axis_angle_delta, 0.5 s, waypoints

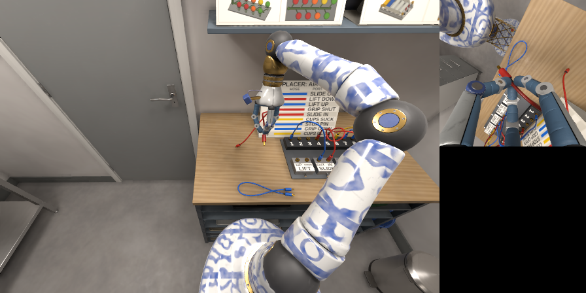R 459 -4 304, -34 3 -94, 94 -3 -34, 7, tips 0 -11 145, 10 5 148, -10 5 148. Base. Head 0 50. Camera 17 151 737, 64 0 -77, 0 -100 0

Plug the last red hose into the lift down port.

position: 0.0 -0.2 0.0; rotation: -0.08 -0.16 0.98 1.2; gripper: 0.0; thumb: 0.0 0.4 0.2; index: -0.3 -0.2 -0.1; middle: 0.3 -0.1 -0.2
